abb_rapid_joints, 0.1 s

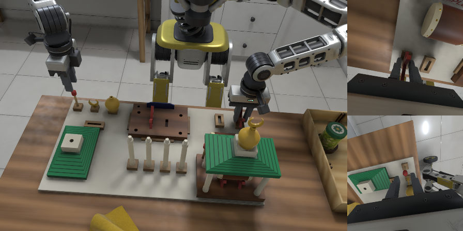R joints 85 88 -88 122 -92 88 -56, 329 -376 123, 0 0 -100, -100 0 0, 29. L joints 91 44 -113 122 -101 71 -100, 344 154 39, 0 0 -100, 0 -100 0, 20. Torso joints 373. Base. Camera 925 -79 701, -65 2 -76, -4 100 6
T_ROB_R: MoveAbsJ [84.9,88.3,-87.8,122.1,-91.7,87.7,-56.2], vmax, fine, tool0;
T_ROB_R: g_MoveTo 29.5;
T_ROB_L: MoveAbsJ [91.3,44.3,-112.8,122.3,-101.3,71.1,-100.0], vmax, fine, tool0;
T_ROB_L: g_MoveTo 20.3;
Set_torso [372.8];
Set_base [0.0,0.0,0.0];

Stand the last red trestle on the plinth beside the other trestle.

Set_base [-0.2,0.0,0.0];
